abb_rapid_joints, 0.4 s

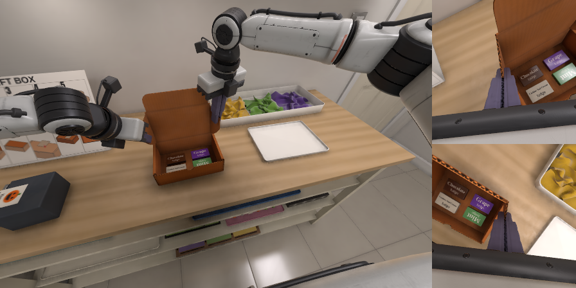R joints 105 26 -97 79 97 -82 27, 575 -112 1010, 20 7 -98, 44 -90 2, 2. L joints 107 43 -109 114 64 -58 62, 558 122 979, 58 -19 -79, -33 -94 -2, 2. Torso joints 354. Base. Camera 149 -17 1325, 69 -15 -71, -22 -98 0
T_ROB_R: MoveAbsJ [104.7,25.8,-97.1,79.4,96.5,-81.8,27.5], vmax, fine, tool0;
T_ROB_R: g_MoveTo 2.0;
T_ROB_L: MoveAbsJ [106.6,42.7,-108.6,114.1,64.5,-57.7,62.2], vmax, fine, tool0;
T_ROB_L: g_MoveTo 2.3;
Set_torso [354.2];
Set_base [0.0,0.0,0.0];

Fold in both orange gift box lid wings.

T_ROB_R: MoveAbsJ [108.6,28.7,-103.3,100.2,81.7,-74.4,72.0], vmax, fine, tool0;
T_ROB_R: g_MoveTo 0.3;
T_ROB_L: MoveAbsJ [98.6,29.3,-107.7,120.5,40.2,-83.9,105.4], vmax, fine, tool0;
T_ROB_L: g_MoveTo 0.5;
Set_torso [355.0];
